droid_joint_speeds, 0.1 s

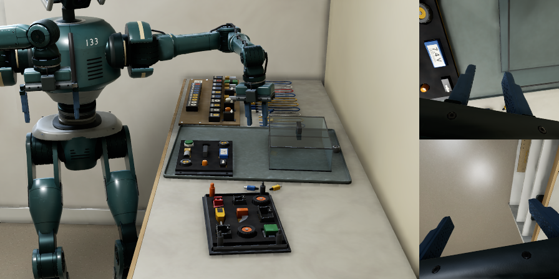R joints 111 22 -92 87 -71 97 -114, 465 -64 269, 0 0 -100, 0 100 0, 110. L joints 87 108 -85 113 86 -90 -31, 282 542 137, 3 9 -100, 58 81 9, 40. Torso joints 354. Base. Camera 1950 -13 772, -90 22 -37, 23 97 0

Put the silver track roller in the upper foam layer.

[0.00, 0.00, 0.00, 0.00, 0.00, 0.00, 0.00, 0.00, -0.09, -0.01, 0.05, -0.49, -0.13, 0.11, 0.92, 0.64, 0.000, 0.000, 0.000, 0.00]
